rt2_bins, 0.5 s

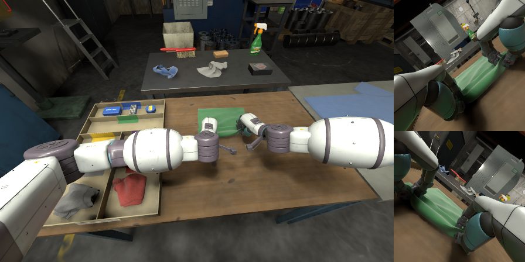R 664 -283 827, 35 0 -94, 92 18 35, 4, tips 24 50 151, 30 75 155, 6 73 154. L 654 -109 827, 35 0 -94, -92 18 -35, 3, tips 24 -50 151, 29 -74 154, 6 -74 154. Base. Head -6 50. Camera 204 -7 1409, 63 -6 -77, -10 -100 0

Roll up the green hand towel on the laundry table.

0 131 128 135 129 139 128 255 128 129 128 128 128 128 128 128 128 131 127 134 127 138 130 255 129 127 128 128 128 128 128 128 128 128 128 128 128 128
